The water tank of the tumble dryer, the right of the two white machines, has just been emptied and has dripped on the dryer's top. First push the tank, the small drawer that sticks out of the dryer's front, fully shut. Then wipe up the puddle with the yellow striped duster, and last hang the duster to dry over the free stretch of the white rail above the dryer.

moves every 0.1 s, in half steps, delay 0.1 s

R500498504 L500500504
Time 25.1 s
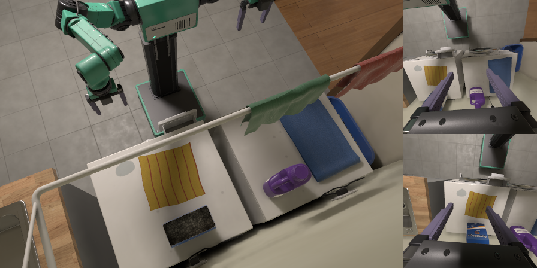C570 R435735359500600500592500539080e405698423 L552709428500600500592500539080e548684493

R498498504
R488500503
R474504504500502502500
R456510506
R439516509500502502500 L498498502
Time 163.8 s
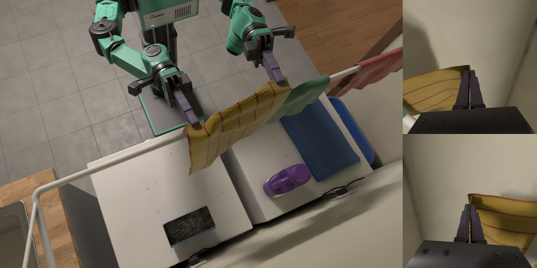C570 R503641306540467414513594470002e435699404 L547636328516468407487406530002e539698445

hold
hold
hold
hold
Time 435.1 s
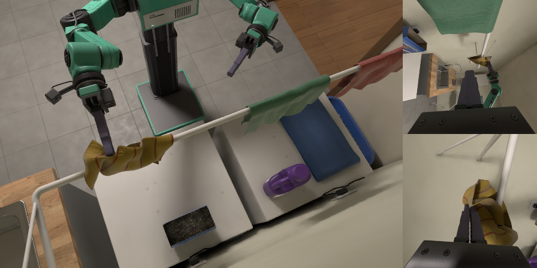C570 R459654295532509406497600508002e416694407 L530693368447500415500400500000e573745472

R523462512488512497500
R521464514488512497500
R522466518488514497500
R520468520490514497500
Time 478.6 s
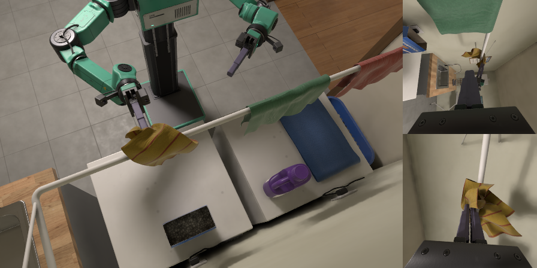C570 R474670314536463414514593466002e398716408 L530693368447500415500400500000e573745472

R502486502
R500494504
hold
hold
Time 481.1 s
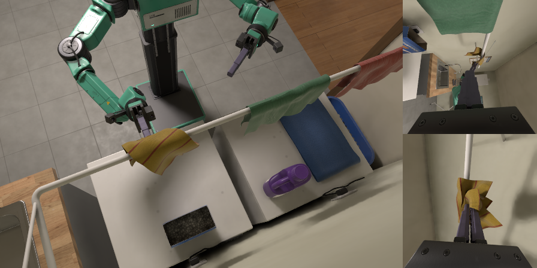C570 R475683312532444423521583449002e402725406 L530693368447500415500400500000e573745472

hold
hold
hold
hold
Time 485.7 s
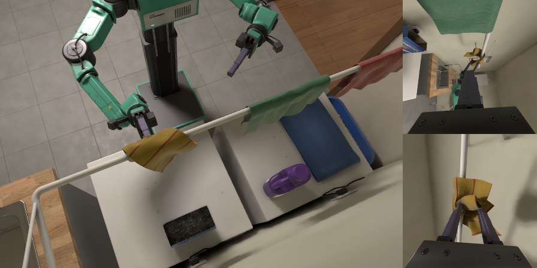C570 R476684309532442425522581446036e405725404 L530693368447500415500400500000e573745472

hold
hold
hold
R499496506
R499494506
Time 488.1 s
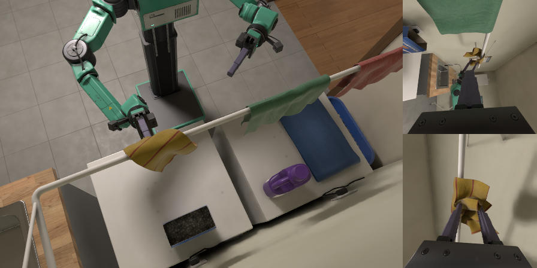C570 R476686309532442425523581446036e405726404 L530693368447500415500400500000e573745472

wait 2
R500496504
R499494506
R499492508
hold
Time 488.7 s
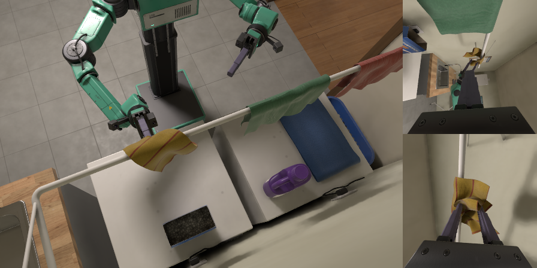C570 R476686309532442425523581446036e405726405 L530693368447500415500400500000e573745472

R498494504
R498496504
hold
hold
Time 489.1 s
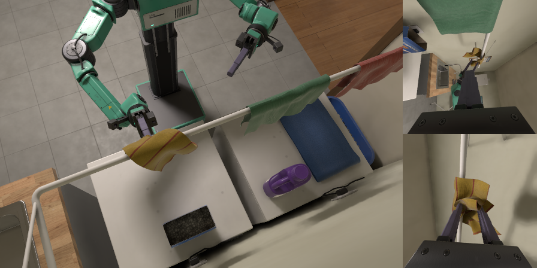C570 R476685309532442425523581446036e405726405 L530693368447500415500400500000e573745472

hold
hold
R499498506
R499500506
R499500508
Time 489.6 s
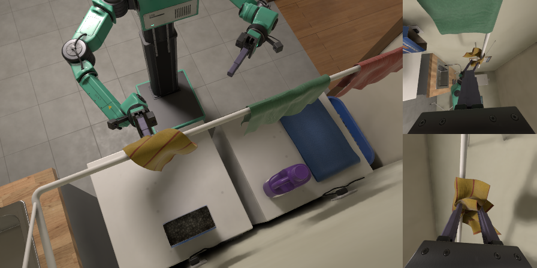C570 R476685309532442425522581446036e405726405 L530693368447500415500400500000e573745472

R499502508
hold
R499500506
hold
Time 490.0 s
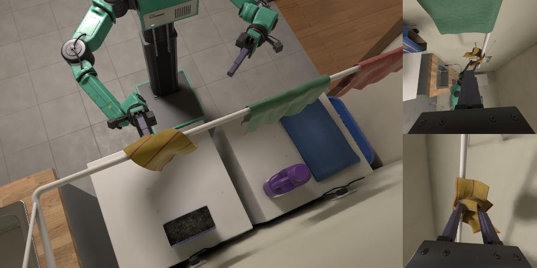C570 R475686310532442425522581446036e404726405 L530693368447500415500400500000e573745472

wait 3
R500500506
R499502508
R497502510
R497502510
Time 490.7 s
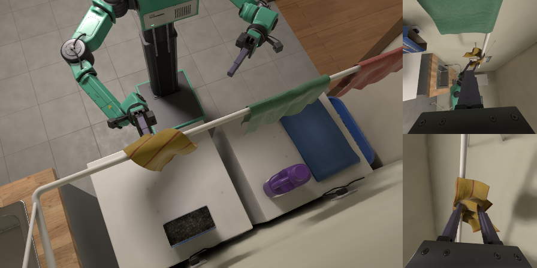C570 R475687311532442425522581446036e403726405 L530693368447500415500400500000e573745472

R497502510
R497502510
hold
hold
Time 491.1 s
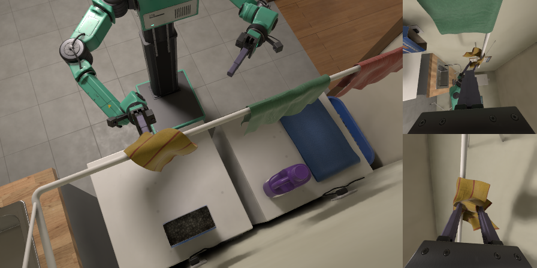C570 R475688312532442425523581446036e402727406 L530693368447500415500400500000e573745472

hold
hold
hold
hold
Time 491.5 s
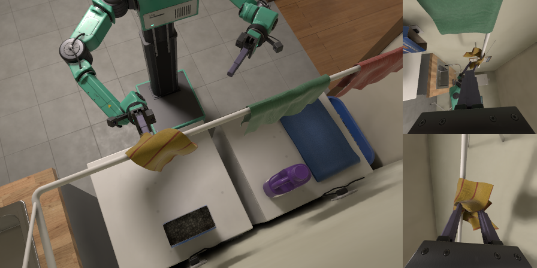C570 R475688312532442425523581446036e402727406 L530693368447500415500400500000e573745472

hold
hold
hold
hold
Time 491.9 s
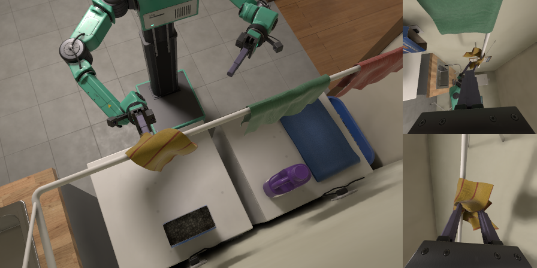C570 R475688312532442425523581446036e402727406 L530693368447500415500400500000e573745472

hold
hold
hold
R501500508
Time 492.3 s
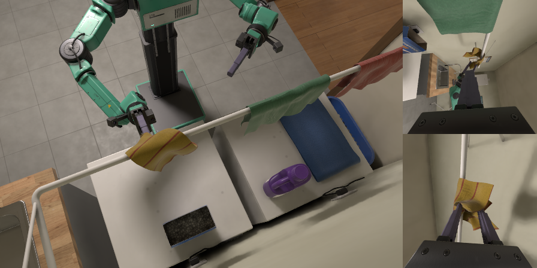C570 R475688312532442425523581446036e402727406 L530693368447500415500400500000e573745472

R501502512
R499504512
R501504514
R501504516
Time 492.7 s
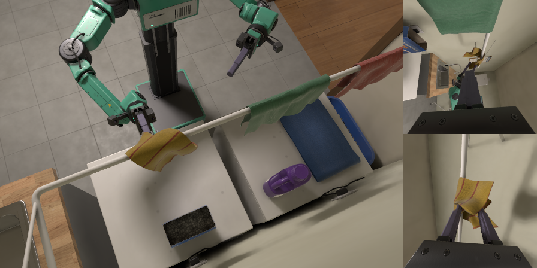C570 R475689314532442425522581446036e401727407 L530693368447500415500400500000e573745472

R501504516
R501506516
R501508518
R502508520
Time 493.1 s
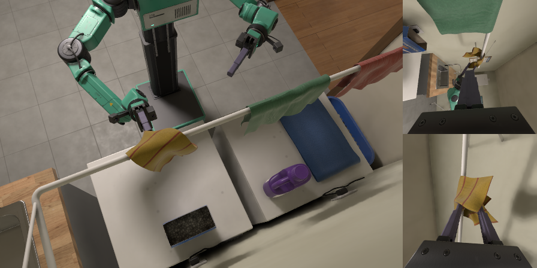C570 R475690317532442425523581446036e400728407 L530693368447500415500400500000e573745472

R502508520
R502508520
R502508520
hold
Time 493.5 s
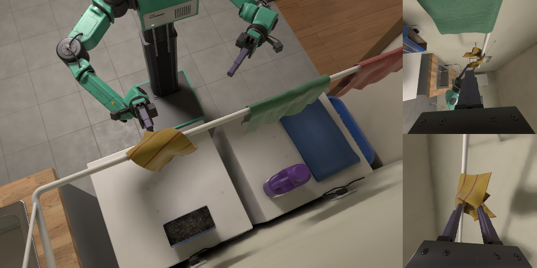C570 R475693320532442425522581446036e398729409 L530693368447500415500400500000e573745472

R500500506
hold
hold
hold
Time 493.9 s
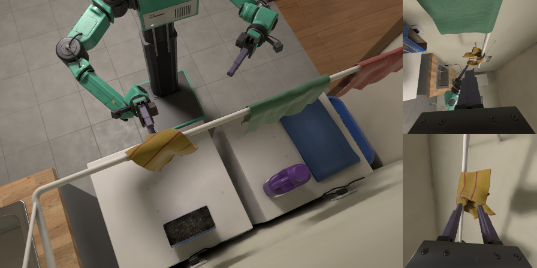C570 R475693321532442425522581446036e398729409 L530693368447500415500400500000e573745472

hold
hold
hold
hold
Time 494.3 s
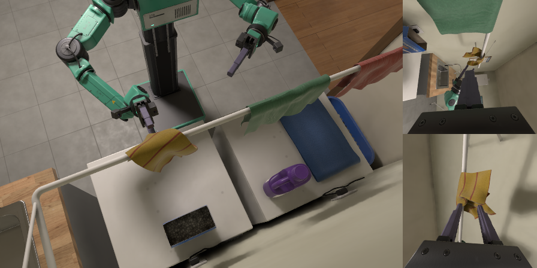C570 R476693321532442425523581446036e398729409 L530693368447500415500400500000e573745472

hold
hold
hold
hold
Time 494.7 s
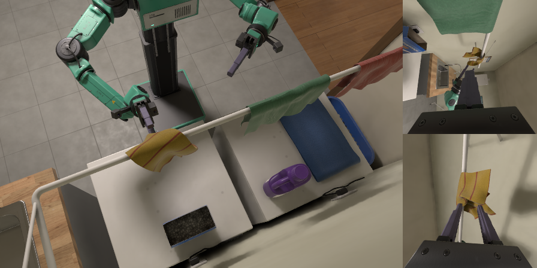C570 R475693321532442425523581446036e398729409 L530693368447500415500400500000e573745472

hold
hold
hold
hold
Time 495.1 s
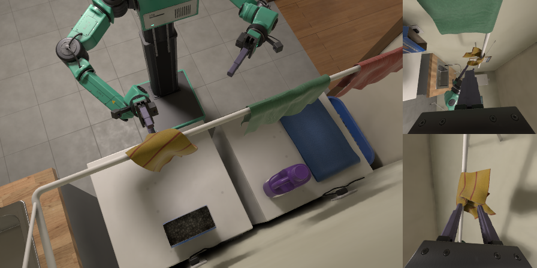C570 R475693321532442425523581446036e398729409 L530693368447500415500400500000e573745472

hold
R492512525504500502505 L513510531500494500513
R484526546510500503513 L525520560500488500532
R479536566515500507500 L531526586500482500500
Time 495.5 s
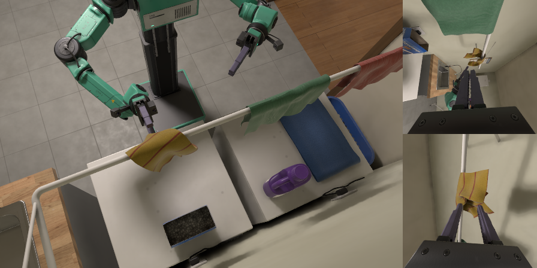C570 R474697325532445423521584450047e394729412 L533696373451500413500400500031e575747479

R478536572517500507500 L532528592498482500500
R486524547510500505500 L517518561498488500500e518496577
R495508514e492492505 L504506520500496500500e524462548
Le525444536
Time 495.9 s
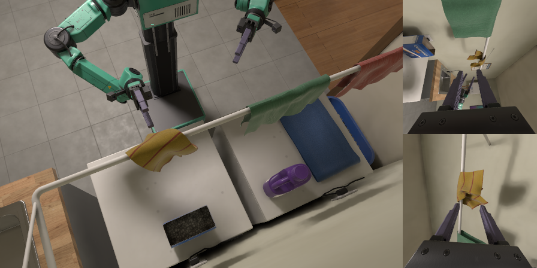C570 R470701336534453419518588456049e386728417 L536699387459499409500400501032e579747496

Le521444532
Le517446531
Le512452525
R497494512 Le510456523
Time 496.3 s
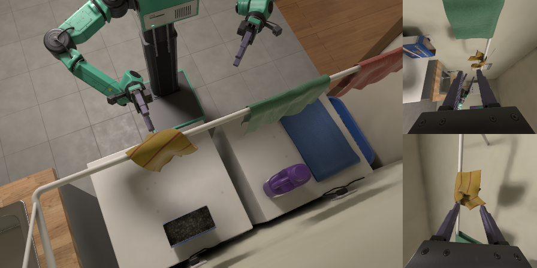C570 R471702333534453419518588457049e386727417 L537700385459500409500400500032e583735502

R497496508500500500504 L499498510500500500518e505462514
R497502508502500502500 L505502510500498500500e501474518
R495508510506500501500 L507506515500496500500
R495510516506500501500 L508508521500496500500
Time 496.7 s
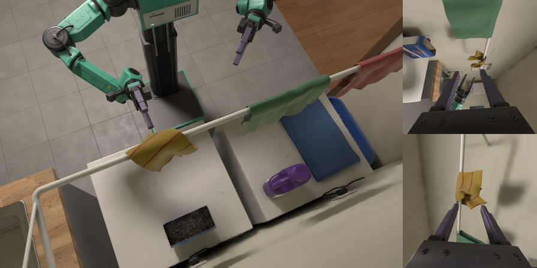C570 R470703335535455418518589459053e385727419 L538700387461500408500400500050e584728508

R494508521506500503500 L508508525500496500500
R492508523506500503500 L510506527500494500500
R492508523506500503500 L508504527500494500500
R494508521506500501500 L506498526498496500500
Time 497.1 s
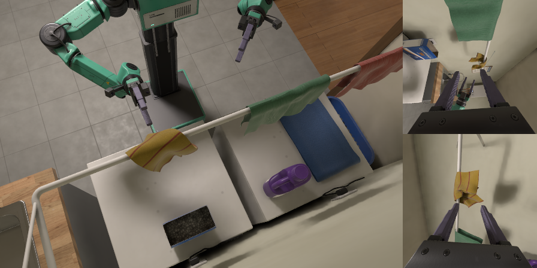C570 R469705340536460416515592463053e382726422 L540702392465500406500400500050e583723516

R493510517508500501503 L506504524498496500510
R492512519508500503500 L504514524500496500500
R488512525510500505500 L506514528500496500500
R487512531513500507500 L508514529500496500500
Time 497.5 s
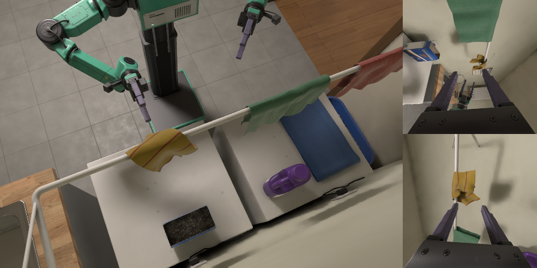C570 R467708343537467413513594469056e379725426 L541704397468500405500400500060e580718523

R487512533512500505500 L508512529500496500500
R485514535515500507500 L506508524
R482522544521500508500 L505504512500498500500
R482524544521500508503
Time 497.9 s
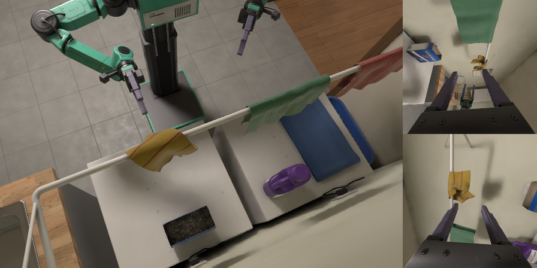C570 R464712352538480410508598482056e374722434 L543705401470499404500400501060e578720528

R488514527512500505500
Re497488506 Le500502498
hold
L498500502
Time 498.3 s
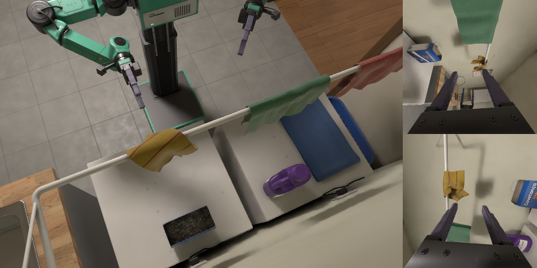C570 R462714355539486409505599487059e372720438 L543705401471500404500400500060e578720528

hold
hold
L498498504500500500500
hold
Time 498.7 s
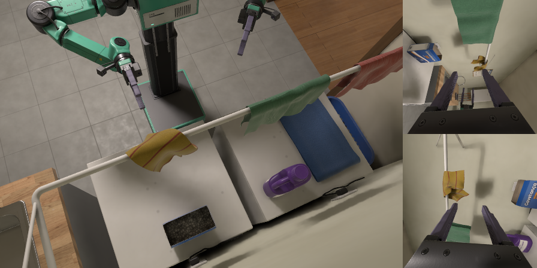C570 R462714355539486409506599487059e372720438 L543706401471500404500400500060e578720528

Re510436499
Re512418499
R508498503e520408494
Re523408492
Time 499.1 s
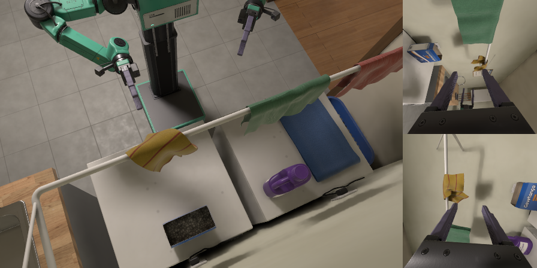C570 R460714354537486408506599487059e373710439 L543706401471500404500400500060e578720528

Re528416494
Re530426500
Re535426505
Re543426506
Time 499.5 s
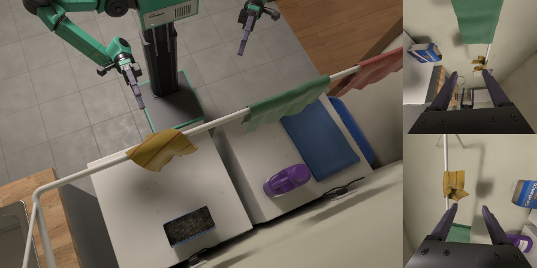C570 R462714354539486409506599487059e380692439 L543706401471500404500400500060e578720528

Re549426506
R497500506e553430512
R495506516506500503500e550434528
R490512521510500505500e562432541
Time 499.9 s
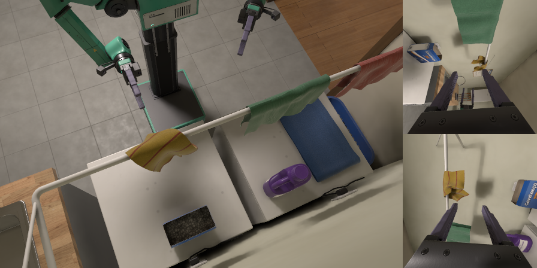C570 R462715356539488409505599489059e391677442 L543706401471500404500400500060e578720528

R489506515e547452530
Re519484510
R498498500502500500500
hold
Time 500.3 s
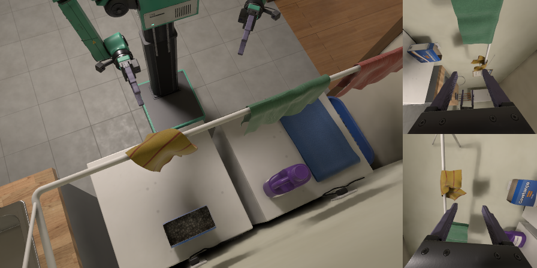C570 R461715358539491409503600492059e397671446 L543706401471500404500400500060e578720528

hold
hold
hold
hold
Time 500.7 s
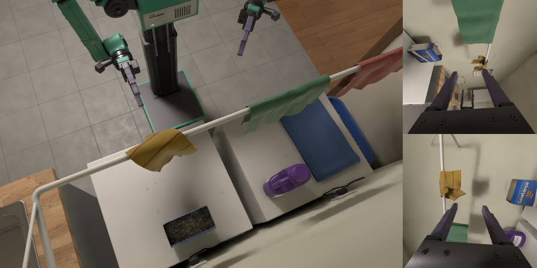C570 R461716357539492408503600492059e397671447 L543706401471500404500400500060e578720528

hold
R498500502
hold
hold
hold
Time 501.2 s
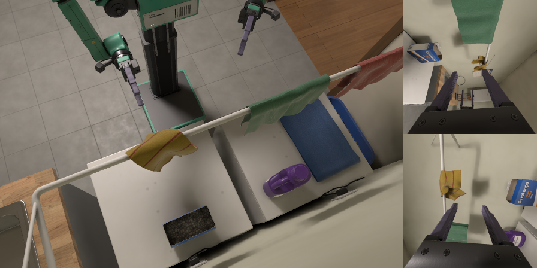C570 R461716357539492408503600492059e397671447 L543706401471500404500400500060e578720528

hold
hold
hold
hold
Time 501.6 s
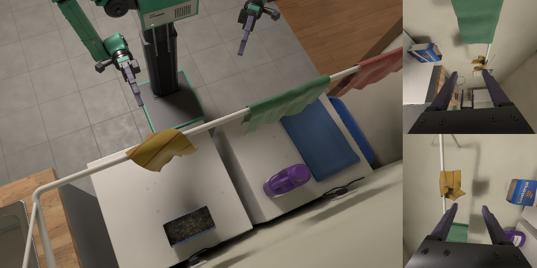C570 R461716357539492408503600492059e397671447 L543706401471500404500400500060e578720528

hold
hold
hold
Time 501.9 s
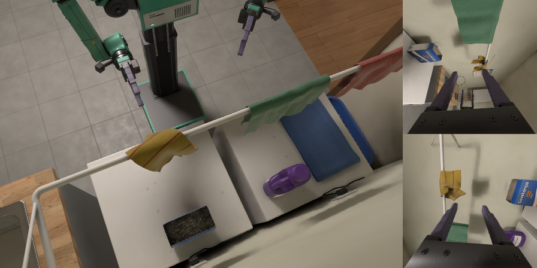C570 R461716357539492408503600492059e397671447 L543706401471500404500400500060e578720528

hold
hold
hold
hold
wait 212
done
